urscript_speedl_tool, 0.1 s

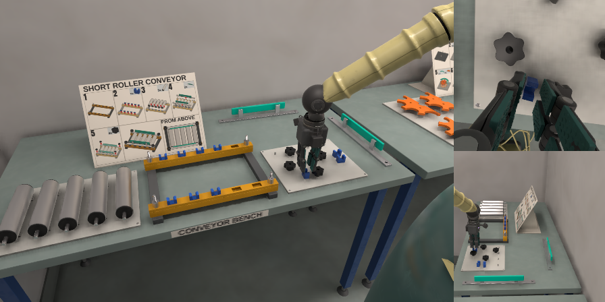R 256 604 808, 0 100 0, 99 0 14, 22. Base. Camera 659, -1 56 83, 100 2 0

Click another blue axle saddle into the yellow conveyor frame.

speedl(in_tool([-0.001, 0.006, 0.034, 0.00, 0.00, 0.00]), a=5)
rq_move(204)
set_base([0.000, 0.000, 0.00])
